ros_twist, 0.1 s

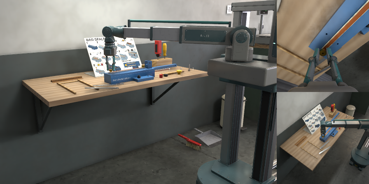R 513 -601 915, 0 0 -100, -68 74 0, 21. Base. Camera 1324 870 1227, -55 -79 -27, -82 57 -1

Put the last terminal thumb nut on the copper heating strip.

twist: {linear: {x: 0.007, y: 0.007, z: -0.010}, angular: {x: 0.01, y: 0.00, z: -1.90}}
gripper: {position: 0.011}
cmd_vel: {linear: {x: 0.000, y: 0.000}, angular: {z: 0.00}}
